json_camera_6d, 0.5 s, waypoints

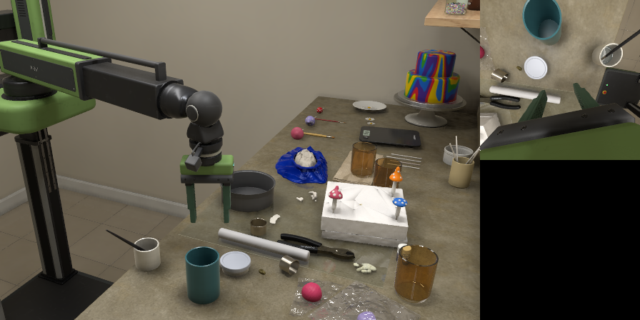R -68 127 1051, 2 90 44, -100 0 4, 64. Camera 638, 0 -92 -40
{"arm": {"position": [-0.068, 0.127, 1.051], "rotation": [-0.038, 0.438, -0.898, -0.999, -0.001, 0.042], "gripper": 0.064}}

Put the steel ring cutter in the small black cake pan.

{"arm": {"position": [0.045, 0.090, 1.135], "rotation": [0.428, 0.360, -0.829, -0.904, 0.171, -0.393], "gripper": 0.064}}
